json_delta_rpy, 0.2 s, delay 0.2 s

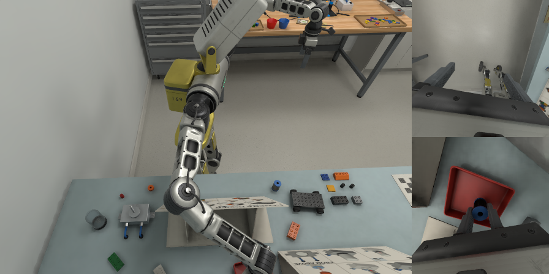R 332 -605 43, 0 0 -100, -54 -84 0, 30. L 446 300 344, 0 0 -100, 0 -100 0, 110. Base. Camera 213 -765 958, -15 62 -77, 98 22 -1

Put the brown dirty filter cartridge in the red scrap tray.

{"right": {"position": {"x": -0.1, "y": -0.2, "z": -0.9}, "rotation": {"roll": -0.1, "pitch": -0.1, "yaw": 0.0}, "grip": 0.47}}
